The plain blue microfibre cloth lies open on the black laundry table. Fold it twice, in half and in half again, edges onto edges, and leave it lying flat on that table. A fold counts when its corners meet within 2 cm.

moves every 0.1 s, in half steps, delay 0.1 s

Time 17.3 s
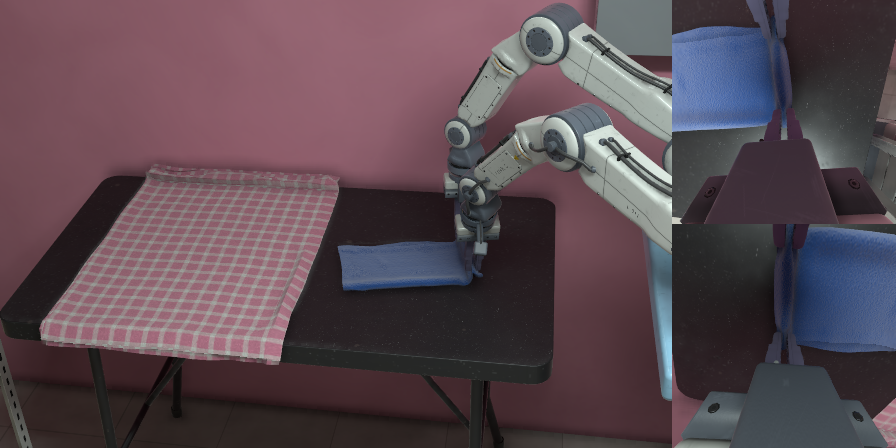C532 R551786690500600500400500499007e585663662 L553786661499595531600500503007e583679592

R448438501503500506500 L454436500513500506500
R428424501505500507500 L436420500518500512500
R409424502505498509500 L417420499522498513500
R397432501507500509500 L407430498522498515500
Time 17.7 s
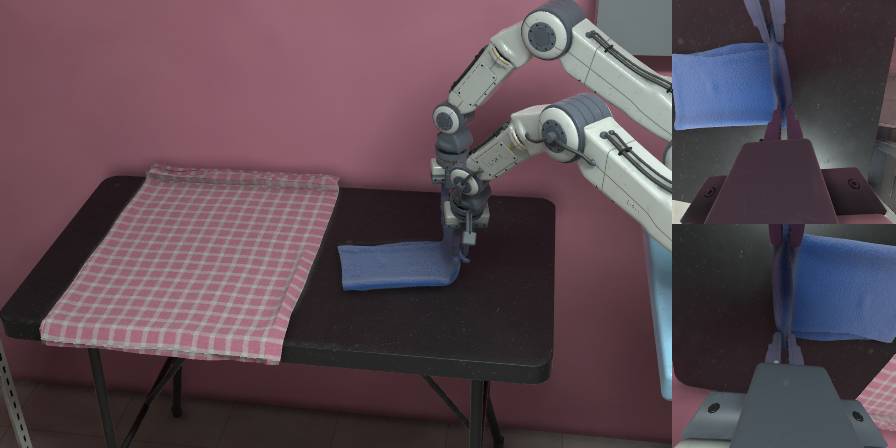C532 R541776690497600502400497499007e585660659 L544775661495592539600504504007e581673589

R389456500506500511500 L397454499524498517500
R381484501506500511500 L393478500525498519500
R387512501506500511500 L397506499523496519500
R397530501506500511500 L405524498520496518500
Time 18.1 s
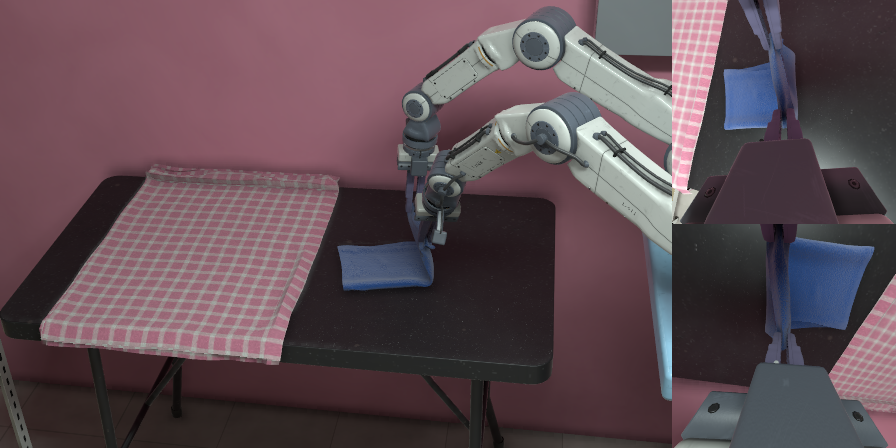C532 R522769690491599505400491498007e580662655 L527767661485584552599513506007e575670583

R420534502505500509500 L427534497516496514500
R438534502503500508500 L445534499512498513500
R464524503503500506500 L469524498
L486512498
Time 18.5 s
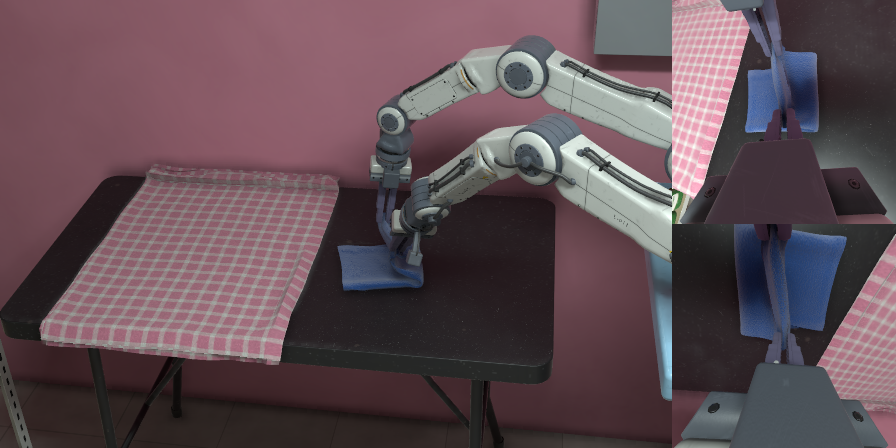C532 R508774690486599507401486498007e574675654 L514772661478578559597521510007e569678581

L496504499
hold
hold
hold
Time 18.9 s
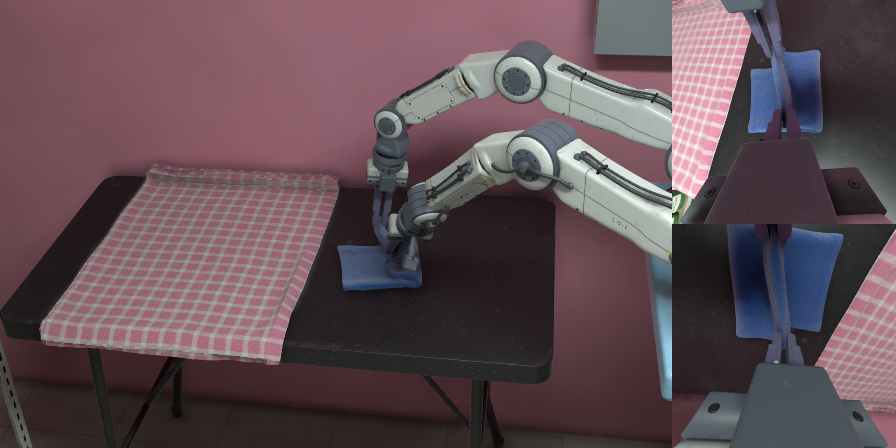C532 R507775690485599508401485498007e573677654 L513773661477577559597522510007e568680581

hold
hold
R486502502 L494502499
R472506502 L484508498
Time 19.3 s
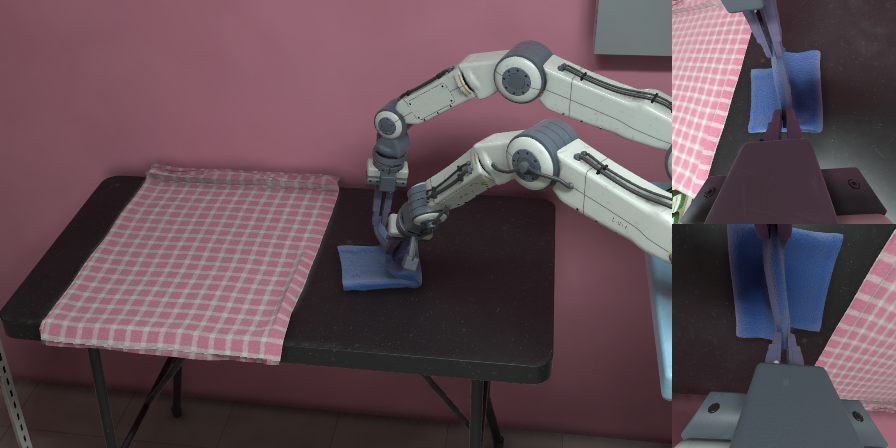C532 R507775690485599508401485498007e573677654 L513773661477577559597522510007e568680581

R460520501 L475522497
R460532503 L473534497
R464540503 L477542497
R470540504 L481542496
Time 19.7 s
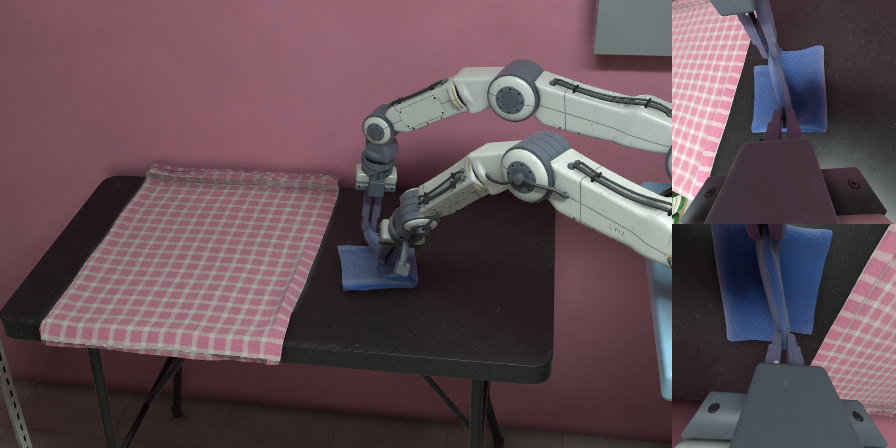C532 R500779689485599508401486498007e570686653 L508777661477577559597522510007e566684581

R478532503 L488534498
R486522504502500502535 L494524497500498500535
R491512505 L496512499
R490506503501500504500 L494504499500500502500
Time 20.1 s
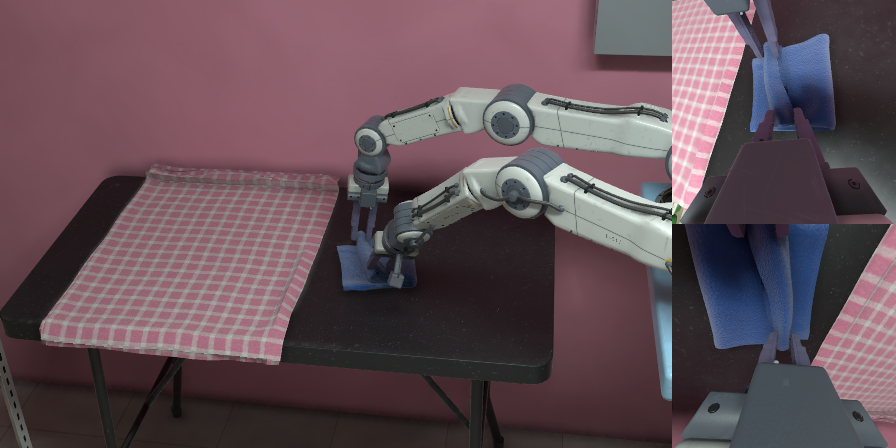C532 R497784690485599508401485498034e568697653 L506782660476577559597522510041e565692581

R476502501500500512500 L478500501501500506500
R460498501501500520500 L460496499499500508500
R446494501499500526500 L446494501500500512500
R439486500499500526500 L441490500500500512500
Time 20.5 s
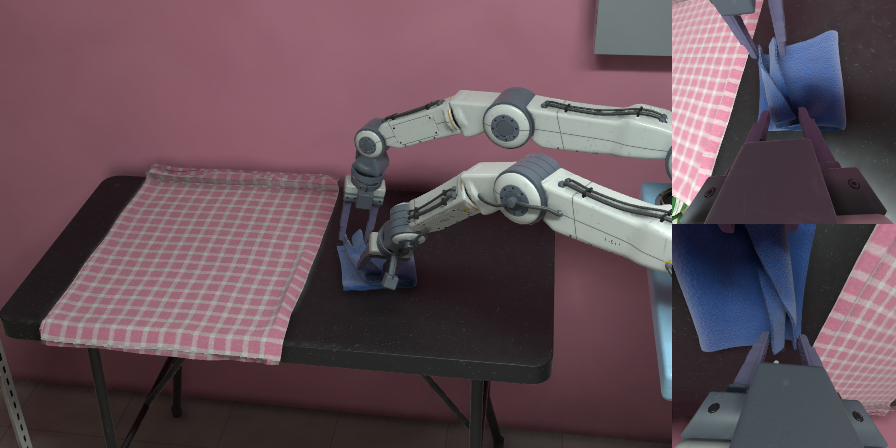C532 R492784690478597508403478498042e568699653 L501782660474576559596525510042e564694581

R447468499499500524500 L450472500500500512500
R462452499500502518505 L459454495499498508506
R494444499497512510500 L479446479496494502500
R530448498492526503522 L496450456493486495525
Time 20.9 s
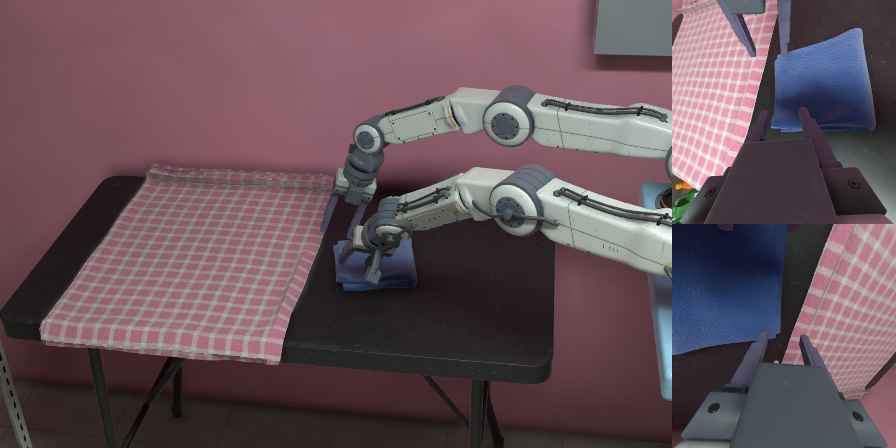C532 R484779690465593508406465499047e568698653 L493777660469575559594531511048e562698579

R564442498486542498500 L516446435490480487500
R586434495481552494512 L530434421489476481511
R596426492479560493500 L539426414489476479500
R597426489479562493500 L545424413489478477500
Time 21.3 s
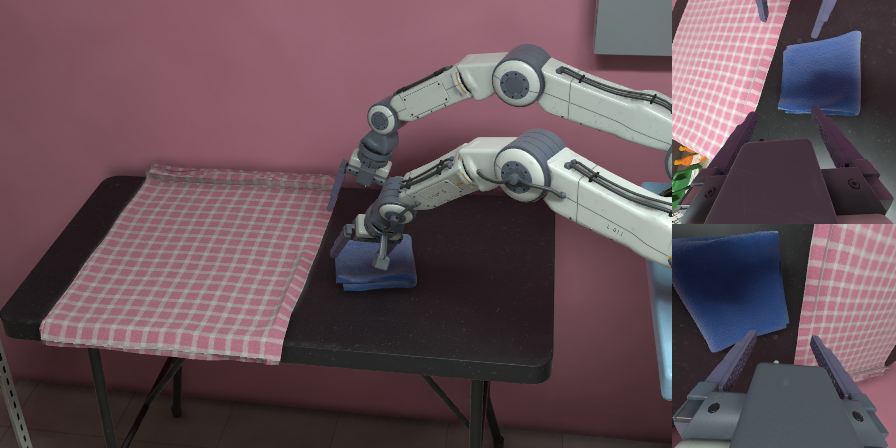C532 R494768689468594509409466525080e572678653 L495767649468580551595525520080e563681576

R595428488481560492500 L548426417489478477500
R589432488481556494500 L547430423489480477500
R575444490485546494500 L538442437491484481500
R558458493489536495500 L528456452494488485500
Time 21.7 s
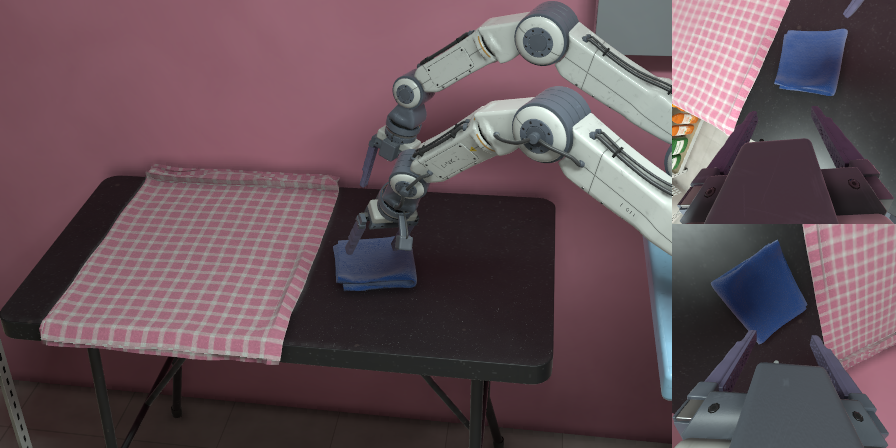C532 R510755687474596508424474559080e580659651 L503754635473586542594514531080e568661570

R534476496494520497500 L516476472
L508488487498496496500
L501498496
hold
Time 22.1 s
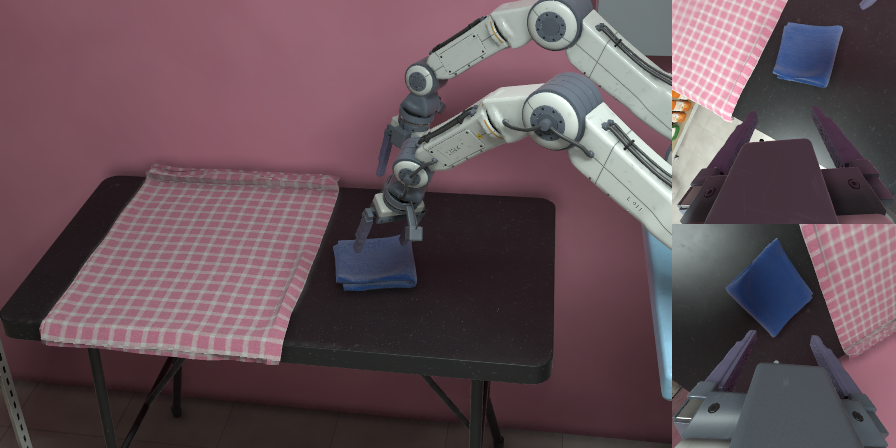C532 R516751687476597507431478569080e585652649 L506750630475589539593510535080e571654566

hold
hold
hold
hold
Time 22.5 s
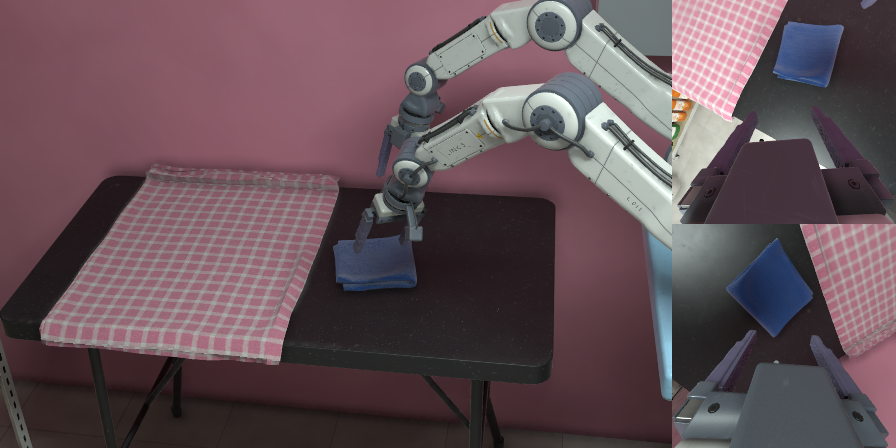C532 R516751687476597507431478569080e585652649 L506750630475589539593510535080e571654566

hold
hold
hold
hold
